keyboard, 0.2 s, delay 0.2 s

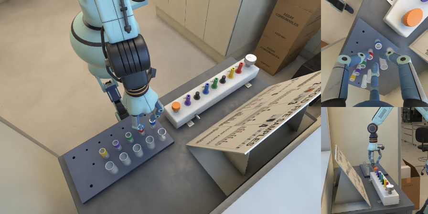R -75 507 295, 1 100 1, 64 0 -77, 29, tips 0 -23 146, 19 11 146, -19 11 147. Base. Camera 592, -5 83 55, 100 5 0

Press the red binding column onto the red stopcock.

> a4 f6 s2
